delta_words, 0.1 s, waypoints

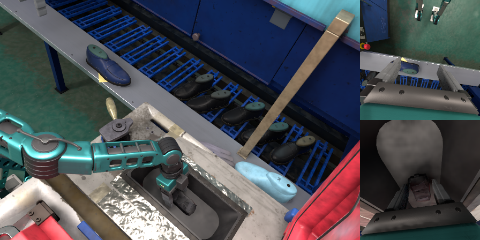R 130 792 314, 26 94 -20, 62 0 78, 61. L -399 507 808, 0 100 0, -78 0 62, 94. Camera 860, 14 78 61, 98 -18 0

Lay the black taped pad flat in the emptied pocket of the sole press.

R down 1 tipaway 0 open 6
